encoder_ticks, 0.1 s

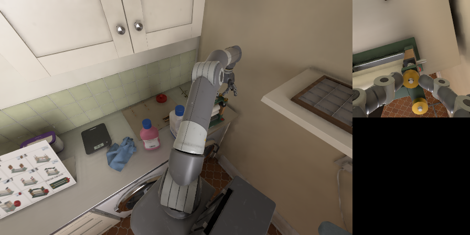R joints 63 55 -21 55 -8 86 21, 263 -695 223, -1 -2 -100, -60 -80 3, 21, tips 0 -24 176, 30 102 173, 0 21 178, -30 99 175. Torso joints 904. Base. Head -49 49. Camera -9 98 860, 43 -49 -76, -75 -66 0
2770,2668,1806,2670,1955,3027,2285,21,0,-24,176,30,102,173,0,21,178,-30,99,175,904,0,0,2048,1494,2609

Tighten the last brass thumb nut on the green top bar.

2747,2686,1751,2654,1989,3053,2562,6,0,-14,172,30,96,176,0,5,172,-30,95,176,906,0,0,2048,1496,2609
